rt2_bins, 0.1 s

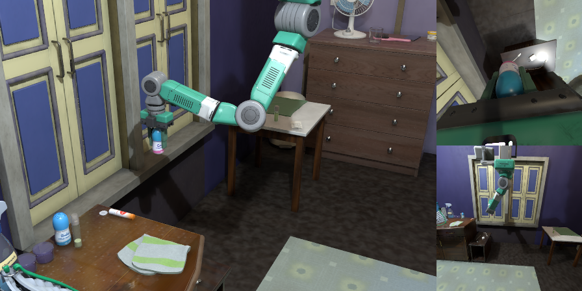R 255 -404 765, 0 0 -100, 0 100 0, 40. Base. Camera 1558 507 1470, -81 -42 -41, -46 89 0

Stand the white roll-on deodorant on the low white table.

0 128 128 128 128 128 128 177 103 128 128
